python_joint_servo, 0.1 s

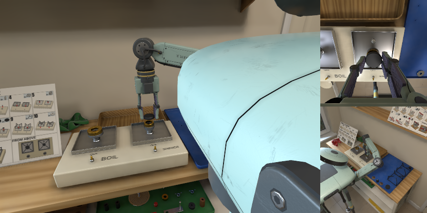R joints 31 115 -71 101 -61 102 74, 627 193 152, 0 0 -100, 5 -100 0, 42. Torso joints 581. Base. Camera 6 233 443, 91 -13 -39, -15 -99 -4
arm.servo_j([0.547, 2.009, -1.232, 1.754, -1.064, 1.788, 1.287])
arm.gripper.move(0.042)
torso.move(0.581)
base.move(0.000, 0.000, 0.000)

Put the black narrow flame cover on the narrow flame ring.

arm.servo_j([0.548, 2.005, -1.236, 1.760, -1.067, 1.783, 1.288])
arm.gripper.move(0.038)
